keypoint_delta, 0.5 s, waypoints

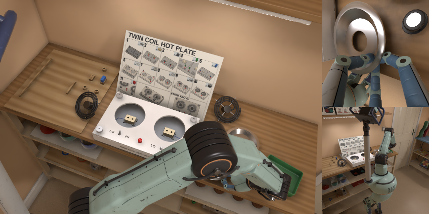R 290 1004 434, -37 81 46, 51 59 -62, 0, tips 0 -10 142, 5 3 141, -5 3 141. Base. Camera 1030, 4 80 60, 100 -5 0

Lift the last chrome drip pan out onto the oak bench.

R500506500489488514511513487t500521486i475486478m524485478 B500500500
